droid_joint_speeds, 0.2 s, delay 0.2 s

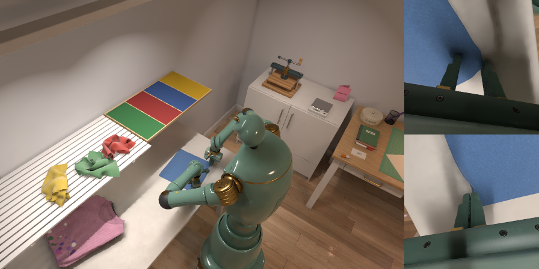R joints 73 42 -101 121 83 -88 14, 360 -146 807, 5 6 -100, 99 11 6, 1. L joints 66 28 -95 114 88 -102 -8, 340 78 794, 0 0 -100, -78 63 0, 34. Torso joints 321. Base. Camera -199 963 2302, 36 -61 -70, -82 -57 8

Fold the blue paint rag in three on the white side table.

[0.00, 0.00, 0.00, 0.00, 0.00, 0.00, 0.00, 0.99, 0.01, -0.01, 0.01, -0.04, 0.01, 0.01, -0.05, 0.77, 0.000, 0.000, 0.000, 0.00]
